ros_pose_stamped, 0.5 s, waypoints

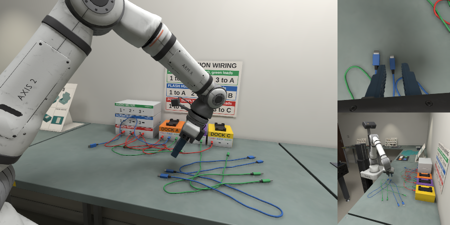R 477 -225 79, -9 45 -89, 98 22 1, 25. Base. Camera -42 -416 324, 90 39 -20, 40 -92 4
pose: {position: {x: 0.4768, y: -0.2251, z: 0.0785}, orientation: {x: -0.607, y: -0.758, z: -0.151, w: 0.184}}
gripper: {position: 0.0247}
base: {forward: 0.0000, left: 0.0000, turn_left: 0.000}

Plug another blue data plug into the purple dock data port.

pose: {position: {x: 0.4725, y: -0.2208, z: 0.0269}, orientation: {x: -0.609, y: -0.760, z: -0.141, w: 0.179}}
base: {forward: -0.0001, left: 0.0000, turn_left: 0.000}
